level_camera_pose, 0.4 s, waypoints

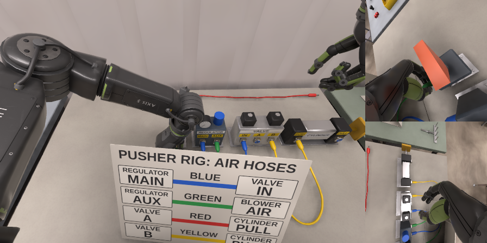R 321 269 339, -39 88 26, 74 47 -49, 25, tips 15 27 124, 24 67 126, 6 67 126, -10 40 66, -21 39 60. L -23 547 293, 31 95 -3, 95 -31 4, 10, tips 15 -34 124, 23 -58 125, 7 -59 125, -10 -43 56, -22 -42 51. Base. Camera 603, 0 79 61, 100 0 0
R580567335461588526574547451025t500500500i500500500m500500500r500500500l500500500 L494637323531595497595469504010t500500500i500500500m500500500r500500500l500500500 B500500500

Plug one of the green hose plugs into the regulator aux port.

R580568335461588525574547451025t500500501r500500499 L494637325531595497595469504000t504473489i499512496m499513494l501501501 B501500500
